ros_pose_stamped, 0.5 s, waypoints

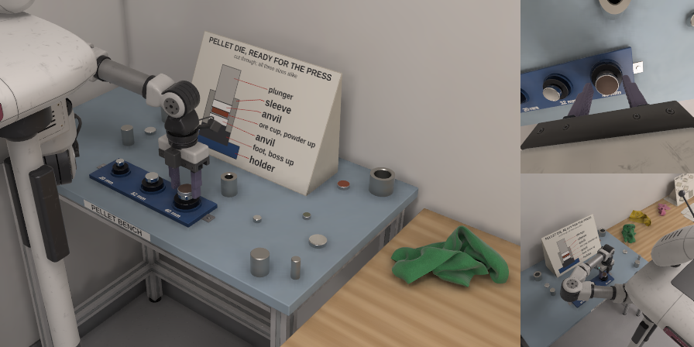R 553 -58 58, 1 1 -100, 0 -100 -1, 53. Base. Camera -449 -1058 992, 66 52 -54, 62 -79 0
pose: {position: {x: 0.5527, y: -0.0576, z: 0.0581}, orientation: {x: -1.000, y: -0.001, z: -0.003, w: 0.004}}
gripper: {position: 0.0530}
base: {forward: 0.0000, left: 0.0000, turn_left: 0.000}

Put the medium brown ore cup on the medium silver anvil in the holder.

pose: {position: {x: 0.5689, y: -0.0808, z: 0.0908}, orientation: {x: -0.999, y: -0.051, z: -0.014, w: 0.004}}
